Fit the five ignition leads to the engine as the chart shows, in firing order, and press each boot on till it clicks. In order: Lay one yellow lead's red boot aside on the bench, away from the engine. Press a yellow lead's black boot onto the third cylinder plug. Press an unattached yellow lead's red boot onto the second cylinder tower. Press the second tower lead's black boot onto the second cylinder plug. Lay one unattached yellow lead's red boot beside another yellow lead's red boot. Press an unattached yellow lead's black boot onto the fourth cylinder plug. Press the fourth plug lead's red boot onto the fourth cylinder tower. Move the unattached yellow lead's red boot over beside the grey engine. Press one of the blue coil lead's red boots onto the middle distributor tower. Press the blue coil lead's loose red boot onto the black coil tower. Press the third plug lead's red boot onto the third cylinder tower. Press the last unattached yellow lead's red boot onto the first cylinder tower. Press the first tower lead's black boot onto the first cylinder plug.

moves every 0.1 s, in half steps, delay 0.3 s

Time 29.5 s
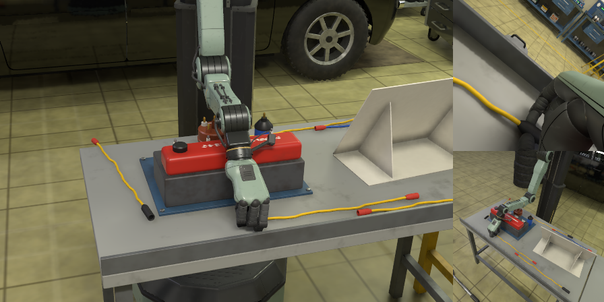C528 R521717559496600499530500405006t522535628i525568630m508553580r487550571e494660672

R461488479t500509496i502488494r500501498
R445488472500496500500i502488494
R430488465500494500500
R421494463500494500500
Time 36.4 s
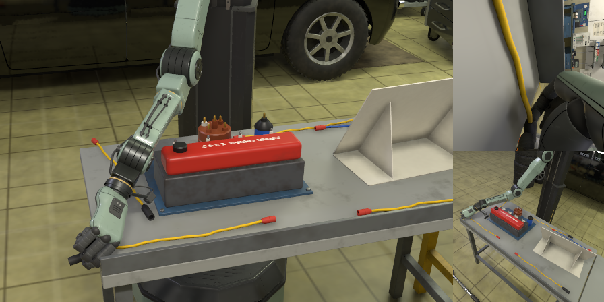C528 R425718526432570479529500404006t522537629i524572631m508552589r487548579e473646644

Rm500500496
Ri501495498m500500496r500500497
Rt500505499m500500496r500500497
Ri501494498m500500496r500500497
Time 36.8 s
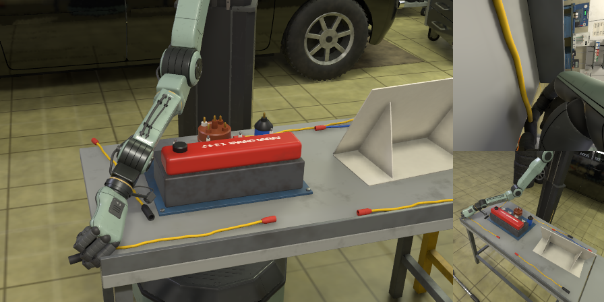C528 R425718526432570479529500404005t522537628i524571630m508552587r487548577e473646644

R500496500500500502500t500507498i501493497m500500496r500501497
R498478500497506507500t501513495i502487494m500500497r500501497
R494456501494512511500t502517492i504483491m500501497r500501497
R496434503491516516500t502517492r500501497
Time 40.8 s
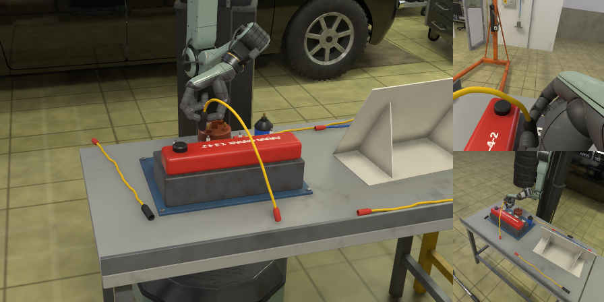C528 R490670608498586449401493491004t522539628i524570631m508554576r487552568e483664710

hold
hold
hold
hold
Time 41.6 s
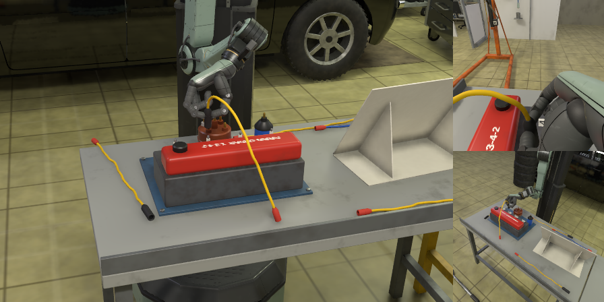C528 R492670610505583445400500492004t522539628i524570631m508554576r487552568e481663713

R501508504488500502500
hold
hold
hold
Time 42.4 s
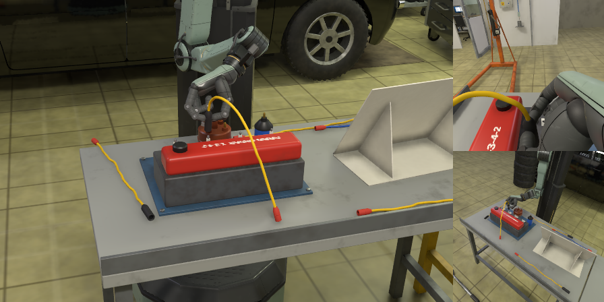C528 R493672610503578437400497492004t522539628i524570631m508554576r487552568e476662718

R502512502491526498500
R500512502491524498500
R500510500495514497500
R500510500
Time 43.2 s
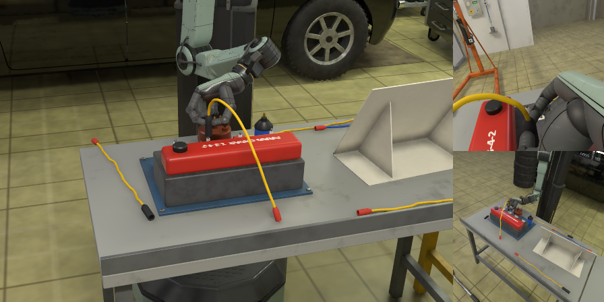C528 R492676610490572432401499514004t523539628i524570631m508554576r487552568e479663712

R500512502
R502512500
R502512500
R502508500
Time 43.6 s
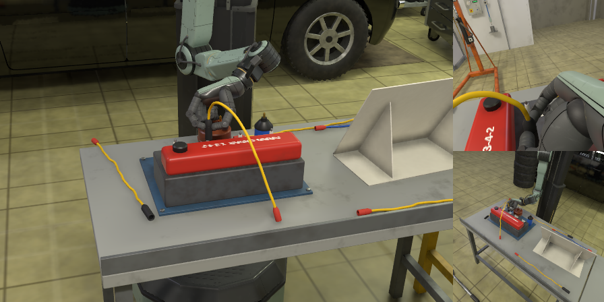C528 R492678610490572432401499514004t523539628i524570631m508554576r487552568e478663713

hold
hold
hold
hold
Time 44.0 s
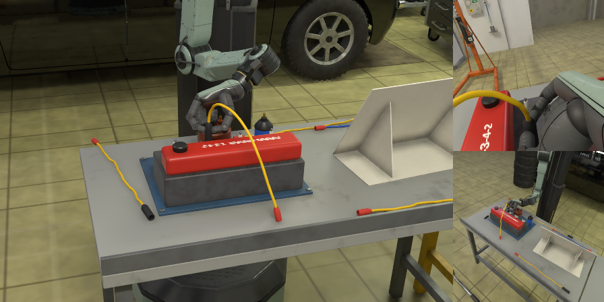C528 R492680610490572432401499514004t522539628i524570631m508554576r487552568e478663713

R502504502
R502508502
R502512500
R502514500
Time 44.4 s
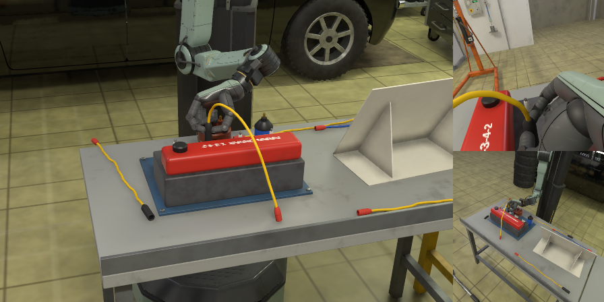C528 R492681610490572432401499514004t522539628i524570631m508554576r487552568e478663713

R502512502
R502514502
R502516500
R502518500
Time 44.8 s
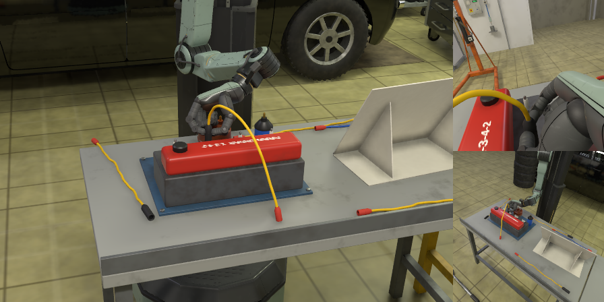C528 R492682610489572432401499514004t523539628i524570631m508554576r487552568e478663714

R502522502
R502522502
R502520502
R502522502t500518491i503483491
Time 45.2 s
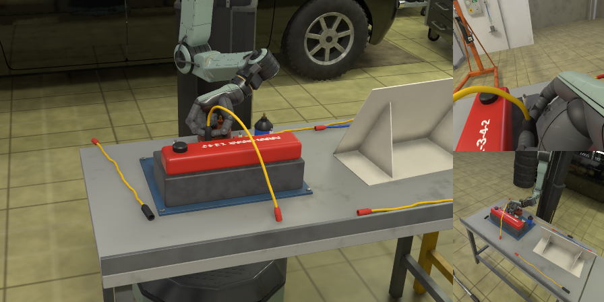C528 R492684610490572432401499514004t524539628i525570630m508554576r487552568e477663714

R502526502
R503530504
R502500498500500500500
R502496498502500500500
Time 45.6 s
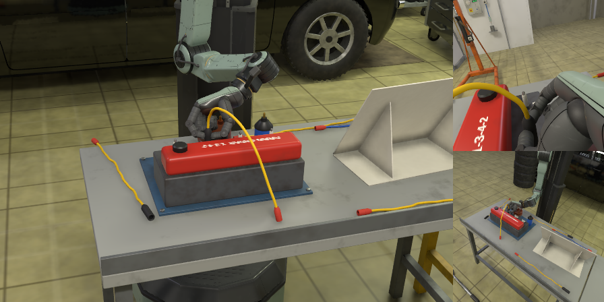C528 R492685610490572431401499514004t525539628i525570630m508554576r487552568e477663715

hold
hold
hold
hold
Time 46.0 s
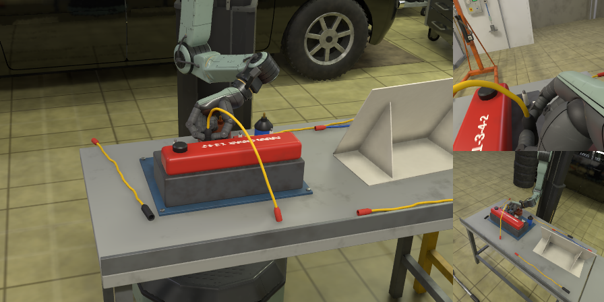C528 R492686610490572432401499514003t524540627i525571631m508554576r487552568e477663715

Rt501516493
R500502502500500502500t500508497i501491496
Rt500499500i500499500
Ri500501500
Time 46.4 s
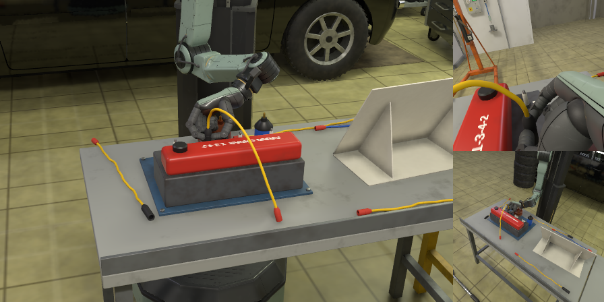C528 R492686610490572432401499514003t524540628i525571631m508554576r487552568e477663714

Rt500499500
Rt500499500i500501500
Rt500499500i500501500
Rt499494500i499506499m500500501r500499501
Rt498491502i498509499m500499506r500498505
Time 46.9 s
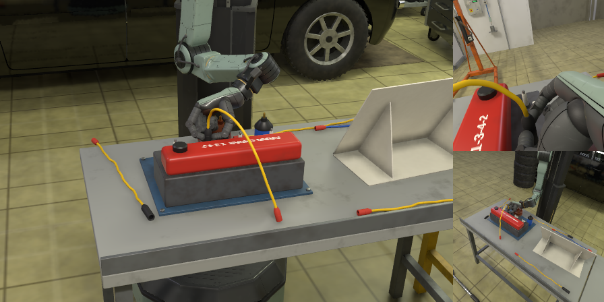C528 R492686610489572432401498514006t525538628i525573632m508554576r487552568e477663714

Rt498494501m500500507r500497508
Rt499499501i499503500m500500507r500497508
R501494504t499503500m500500507r500499506
R502484510m500499506r500500504
R501474516i500499500m500499505r500500503
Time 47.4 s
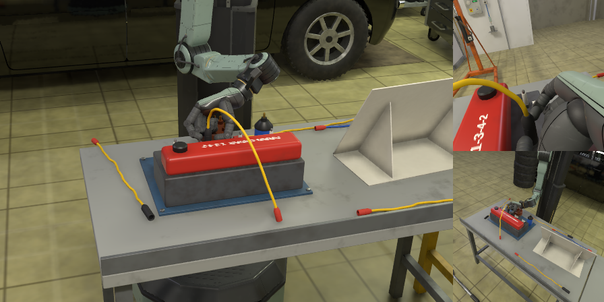C528 R492686610489572432401498514018t523530629i523581631m508553581r487550572e477663714

R500470518
R500464520
R500458520
R516454517498490502500
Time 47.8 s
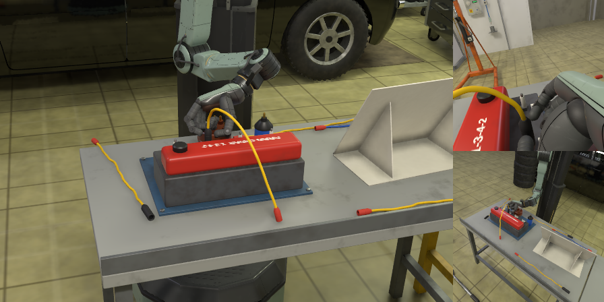C528 R493683612489572432401498514015t522533629i523581631m508553588r487549579e476663715

R537450511497474505500
R558454505498462511500
R579466498501452514500
R587482487506448517500
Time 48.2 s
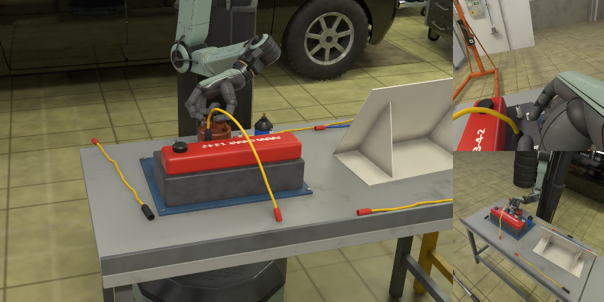C528 R494674617491572431401498511014t522533629i523580631m508552589r487548580e474662715

R585494477510448518500
R584500469510448520500
R584502461511448522500
R583504457511448522500
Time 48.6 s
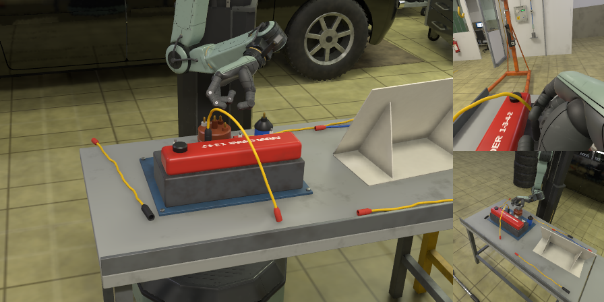C528 R510666616507573432403488478014t522533629i523580631m508552589r487548580e471662713

R581506455511448522500
R580510451509450523500
R580512449509450523500
R578514450509450523500
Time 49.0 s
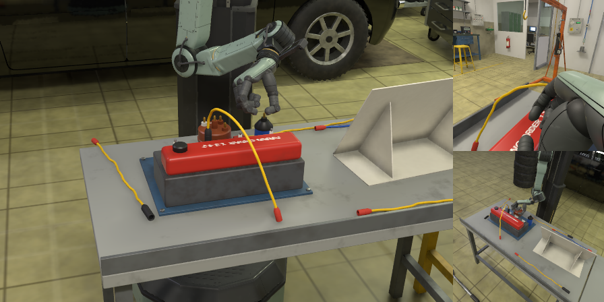C528 R529667609517581444422477442014t522533629i523580631m508552589r487548580e477664708

R576516450509450523500
R572520451507450523500
R570524451507450523500
R566528452507450523500
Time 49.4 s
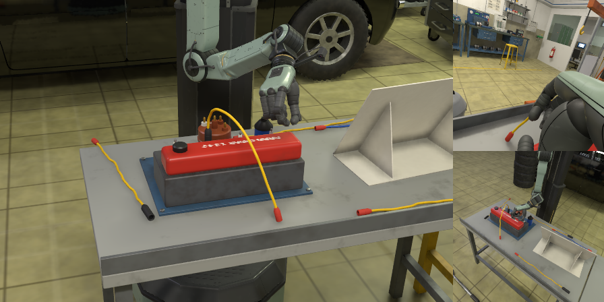C528 R546669598520589458454471416014t522533629i523580631m508552589r487548580e487664702

R562530453507448523500
R560534453505448524500
R560536453505450524500
R560540455504450522500
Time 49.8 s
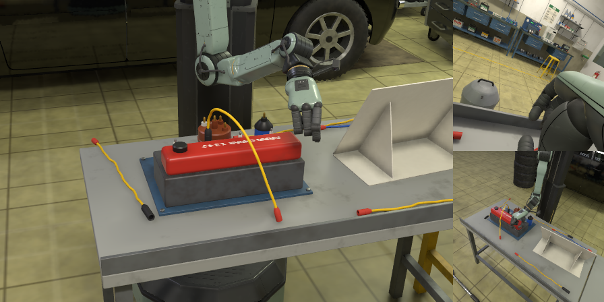C528 R562675588516594471494472404014t522533629i523580631m508552589r487548580e496664692

R563544457504450522500
R564552463505450524500
R567560470505450524500
R563562479504458518500
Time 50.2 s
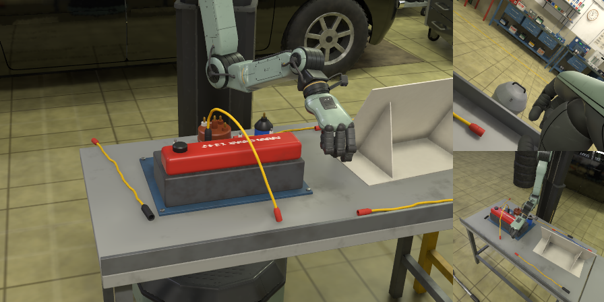C528 R575683579507598480535479409014t522533629i523580631m508552589r487548580e505661680

R553560491501472514500
R535556499500484508500
R513550502
R500534500
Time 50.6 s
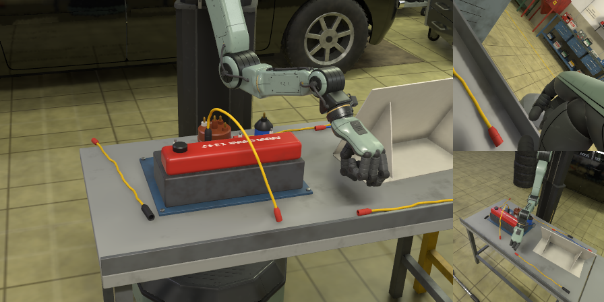C528 R588695572496599485568492427014t522533629i523580631m508552589r487548580e515655667

hold
R498502500
hold
R500502500
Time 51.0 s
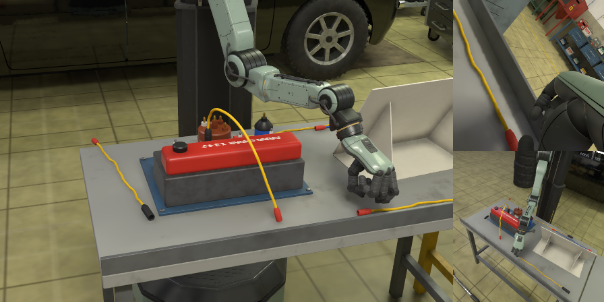C528 R593706572493598484573495432014t522533629i523580631m508552589r487548580e517654665

R500516500502504500500
R498538500504508497500
R498546498504508497500
R499540496
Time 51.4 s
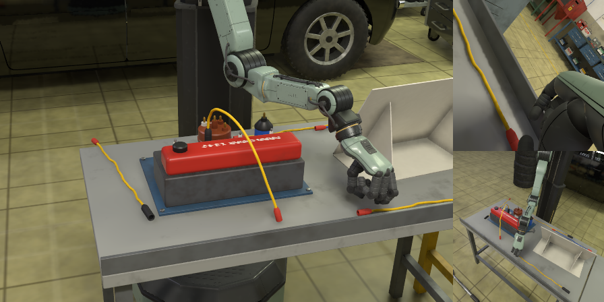C528 R593706572493598484573494432014t522533629i523580631m508552589r487548580e517654665

R501524496
hold
hold
hold
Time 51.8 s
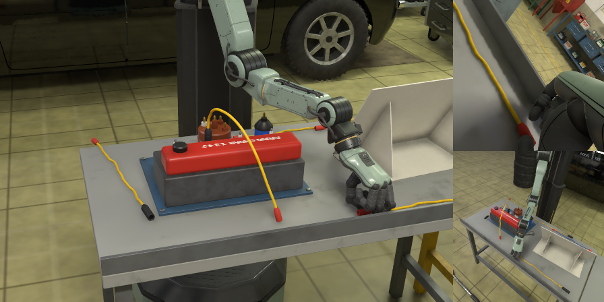C528 R593715572494599487570495428014t522533629i523580631m508552589r487548580e517654665

hold
hold
hold
R500502500
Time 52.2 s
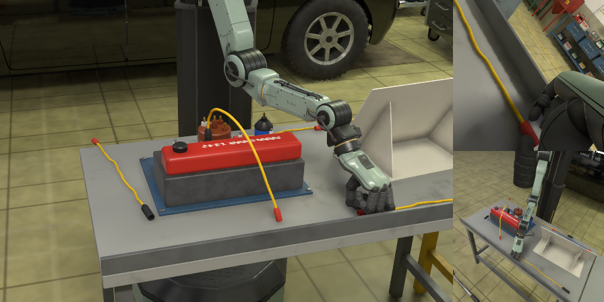C528 R593716572494599486570494429014t522533629i523579631m508552589r487548580e517654665

Ri500501500
Rt500499500i500499500
Rt500503500i500496500
Rt500505500i500495500
Ri501495500
Ri501495500
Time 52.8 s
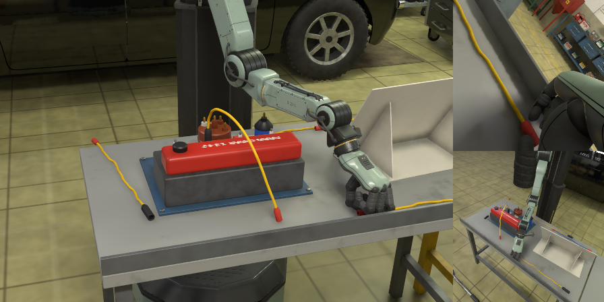C528 R592716572494599486570494429014t522533629i523580631m508552589r487548580e517654665

Ri501495500
Rt500501500i500495500
R500502500t500498499i500499499
Rt500501498i500498498m500500498r500500498
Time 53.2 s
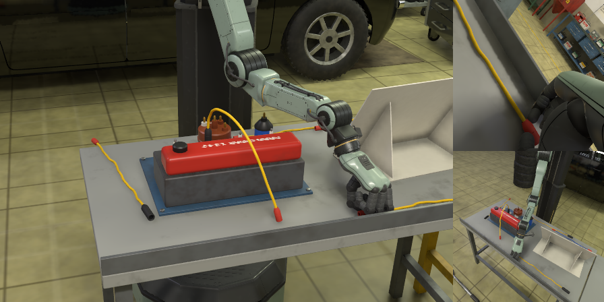C528 R593716572494599487570495428006t522538629i524574631m508552589r487548580e517654665

R498504500t501502498m500499496r500500496
Rt501504499i501497499
Rm500500496r500500496
R500502500m500500496r500500497
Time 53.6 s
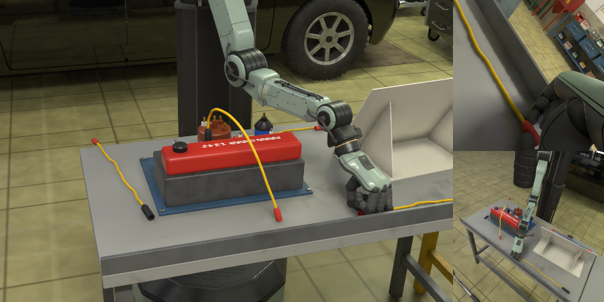C528 R593716572494599487570495428006t522537629i524571630m508553589r487548579e517654665

Rt500503499i500497499m500500496r500500497
Rm500500496r500501497
Rm500500496r500501497
Rm500501497
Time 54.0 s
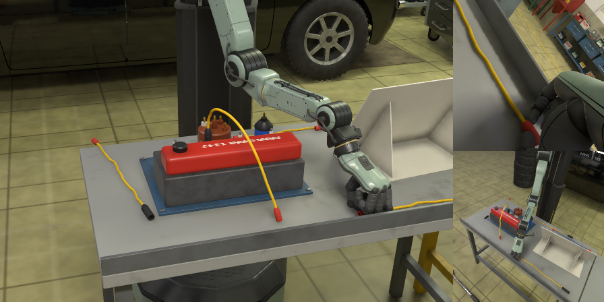C528 R592717572494599487570495428004t523538628i525571630m508552584r487548574e517654665

Rm500501498r500501498
hold
hold
R477504498496502503500
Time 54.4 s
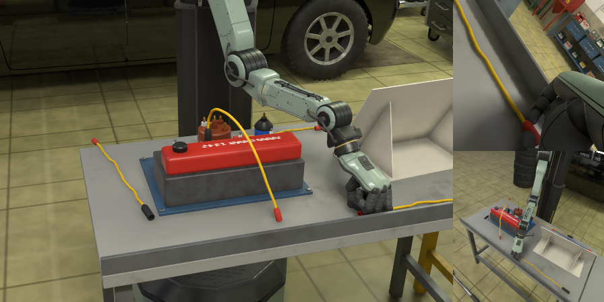C528 R593717572494599487570495428004t522538628i524571630m508553579r487549571e517654665

R454504495493504507500
R435504493489508515500t500502500
R429504492484510520500
R435504491482512522500m500500501r500500501
R445506491480514524500i500497500
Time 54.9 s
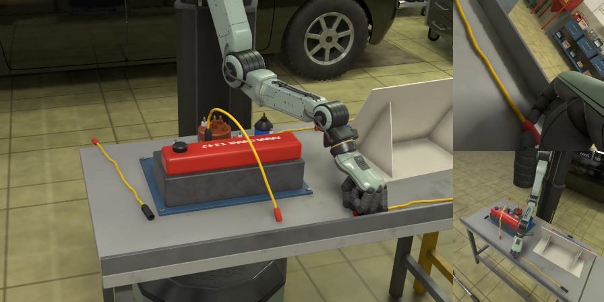C528 R588717571491598484569494428004t522539628i524571630m508553578r487550570e515655666

R451506489481514526500
R453508489481514528500
R457508490481512528500
R459510490483512528500
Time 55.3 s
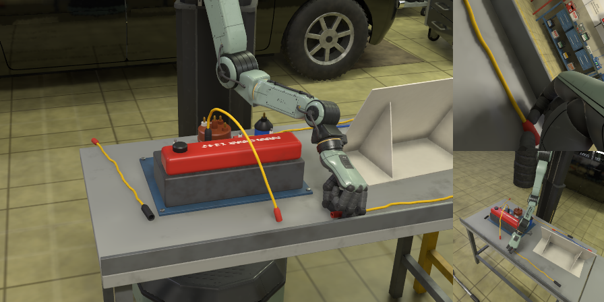C528 R574716569475593473563495422004t522539628i524571630m508553579r487550570e511658672

R461508489484514530500
R465506489484514530500
R467506488484514530500
R467508488484512530500
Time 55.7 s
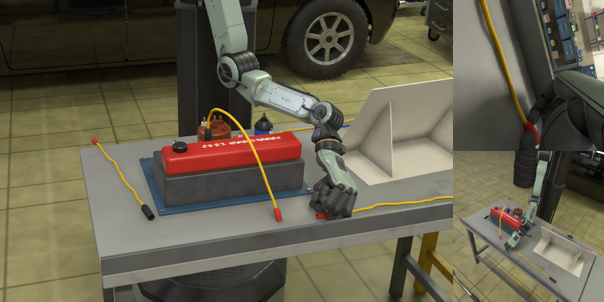C528 R564716567455582465556495417004t522539628i524570630m508553579r487550570e513658673

R467508490486512529500
R470506492487512527500
R482504493491508518500
hold
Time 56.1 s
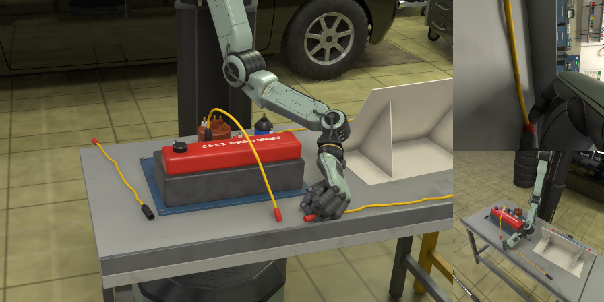C528 R556715564435566461548496412003t522538628i524569629m508553579r487550570e517656671

hold
R496502501t502504499i501497500m500500501r500500501
R496498501t502509496i501493497
R498496500t502514494i502488494r500501500
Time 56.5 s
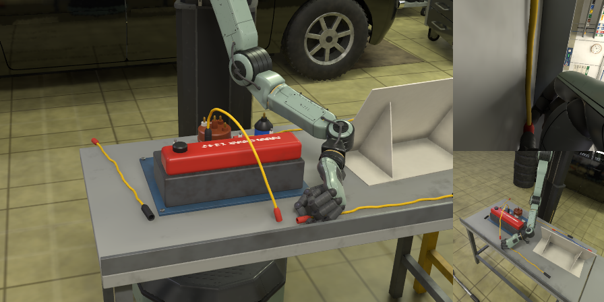C528 R552715563425554462543496410003t522538628i524569630m508553579r487550570e521654668

R500494500i502487493m500500498r500501498
R500490500t502511496i502490496m500501497r500501497
R500490500t502507498i501494498m500500497r500501497
R500494500m500501498
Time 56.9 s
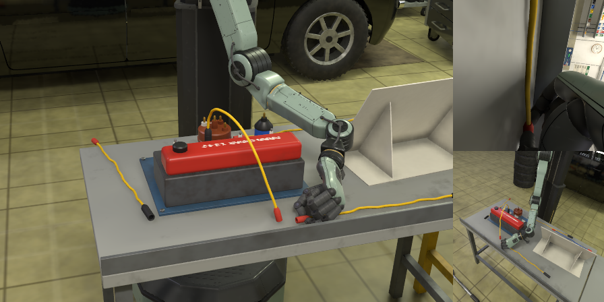C528 R552714563425554462543496410002t522539628i524569630m508553580r487550571e520654669

hold
Rt501507497
hold
R500498500
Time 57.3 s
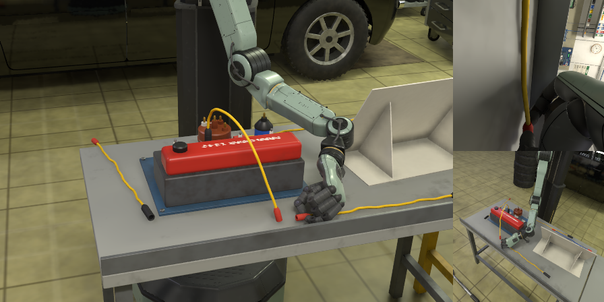C528 R552713563425554462543496410002t522539629i524569631m508554577r487552568e520655669

R500492500
R498486500
R498480500i501493497
R498478500
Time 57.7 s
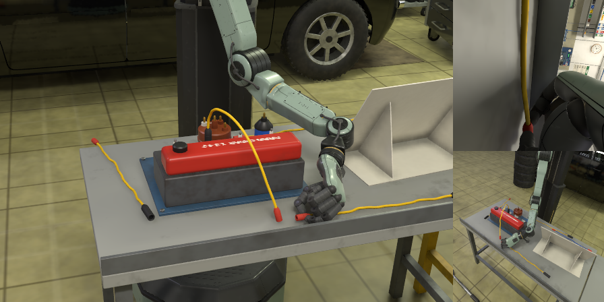C528 R552712563425554462543496410003t522539629i524569631m508554576r487552568e520655669

R498480500
R500482498
hold
hold
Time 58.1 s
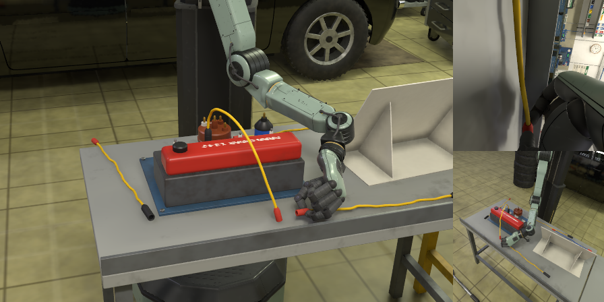C528 R551708563425554462544496410003t522539629i524569631m508554576r487552568e519655670

hold
R500478500500500502500
R499460496501500504500
R501462473501498504500
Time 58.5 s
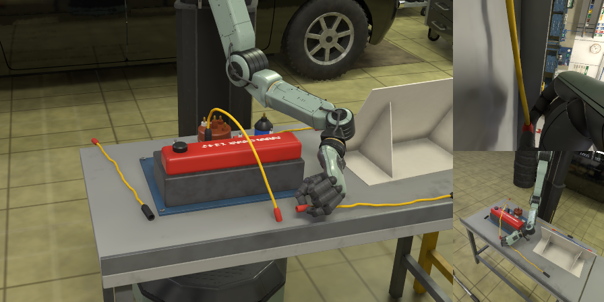C528 R551706563425554462543496410003t522539629i524569631m508554576r487552568e519655670

R502474447501498506500
R505486432501500506500
R507496433501500504500t501509496i501493496
R507502445498498502500t502510495i502491495
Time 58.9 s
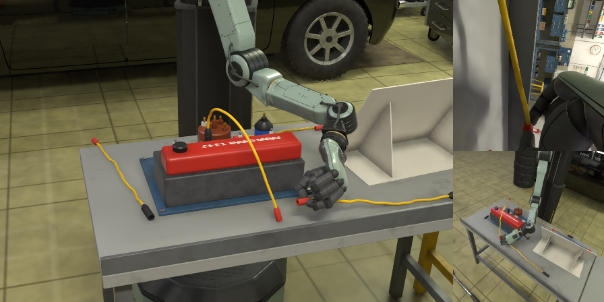C528 R551700561424553461544498410003t522539629i524569631m508554576r487552568e519655669

R505508462498498502500t502512494i502490494
R504516479t502513494i502488494
R502520491t502515493i502487493
R502514498t502514493i502488493m500500499
